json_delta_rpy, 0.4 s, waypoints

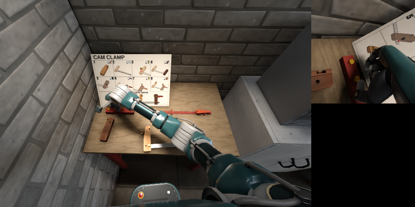R 550 191 48, -1 0 -100, 78 63 -1, 13, tips 17 27 106, 18 67 108, 6 43 74, -10 40 66, -22 39 60. Base. Head -5 55. Camera 125 -7 675, 57 -5 -82, -8 -100 0

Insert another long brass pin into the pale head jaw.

{"arm": {"position": {"x": -0.4, "y": -0.7, "z": -22.9}, "thumb": {"thumb_x": 0.0, "thumb_y": -0.1, "thumb_z": 0.6}, "index": {"index_x": 0.0, "index_y": 0.0, "index_z": -0.1}, "middle": {"middle_x": -0.7, "middle_y": 0.1, "middle_z": 0.2}, "ring": {"ring_x": -0.1, "ring_y": 0.2, "ring_z": -0.3}, "little": {"little_x": 0.7, "little_y": 0.1, "little_z": -0.6}}}
